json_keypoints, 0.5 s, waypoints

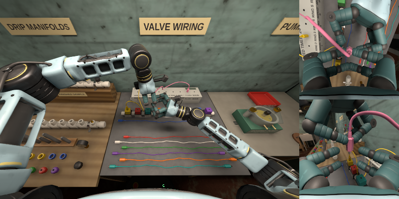R 455 -9 201, 35 93 8, 94 -35 -6, 35, tips 19 -26 110, 19 26 110, -19 25 110, -19 -26 110. L 453 -6 219, 1 -17 -98, -99 -11 1, 6, tips 19 11 107, 19 -11 108, -19 -4 106, -19 5 106. Base. Head 0 49. Camera 132 -1 590, 66 0 -75, 0 -100 0
{"right": {"points": [412.9, -121.4, 191.7, 428.9, 0.2, 202.9, 480.8, -19.0, 199.7], "thumb": [18.6, -25.8, 110.1], "index": [18.6, 25.9, 110.2], "middle": [-18.6, 25.4, 109.7], "ring": [-18.6, -25.6, 109.9]}, "left": {"points": [451.4, 14.5, 336.7, 440.2, -7.8, 218.6, 465.6, -4.9, 218.4], "thumb": [18.5, 11.0, 107.1], "index": [18.6, -10.7, 107.8], "middle": [-18.6, -4.3, 105.9], "ring": [-18.6, 4.6, 106.0]}, "base": [0.0, 0.0, 0.000], "head": [-0.001, 0.850]}

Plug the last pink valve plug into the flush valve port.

{"right": {"points": [405.4, -212.6, 228.5, 420.4, -90.5, 232.0, 472.3, -109.2, 229.2], "thumb": [18.5, -26.3, 110.1], "index": [18.6, 25.6, 110.0], "middle": [-18.6, 25.9, 109.8], "ring": [-18.6, -25.8, 109.8]}, "left": {"points": [462.6, 4.7, 339.6, 457.5, -19.0, 221.6, 477.0, -14.7, 221.6], "thumb": [18.5, -4.9, 93.1], "index": [18.6, 12.2, 82.3], "middle": [-18.6, 15.6, 83.8], "ring": [-18.6, -15.4, 83.9]}, "base": [0.0, -0.1, 0.000]}
